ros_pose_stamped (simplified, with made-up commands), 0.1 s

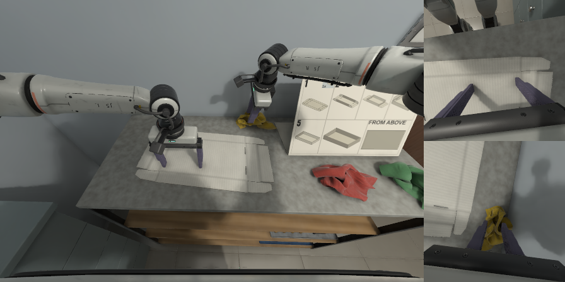R 645 -167 958, 28 0 -96, 96 -2 28, 40. L 434 106 909, 1 0 -100, 3 100 0, 120. Base. Head 0 49. Camera 148 0 1355, 66 0 -75, 0 -100 0
right_pose: {position: {x: 0.6455, y: -0.1665, z: 0.9579}, orientation: {x: 0.709, y: 0.691, z: 0.100, w: 0.100}}
right_gripper: {position: 0.0402}
left_pose: {position: {x: 0.4338, y: 0.1065, z: 0.9088}, orientation: {x: 0.014, y: 1.000, z: 0.000, w: 0.006}}
left_gripper: {position: 0.1197}
base: {forward: 0.0000, left: 0.0000, turn_left: 0.000}
head: {pan: 0.000, tilt: 0.848}

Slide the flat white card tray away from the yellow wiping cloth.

right_pose: {position: {x: 0.6396, y: -0.1665, z: 0.9779}, orientation: {x: 0.709, y: 0.691, z: 0.097, w: 0.097}}
right_gripper: {position: 0.0482}
left_pose: {position: {x: 0.4302, y: 0.1075, z: 0.9008}, orientation: {x: 0.014, y: 1.000, z: 0.000, w: 0.000}}
left_gripper: {position: 0.1201}
base: {forward: 0.0001, left: 0.0000, turn_left: 0.000}
head: {pan: 0.003, tilt: 0.847}
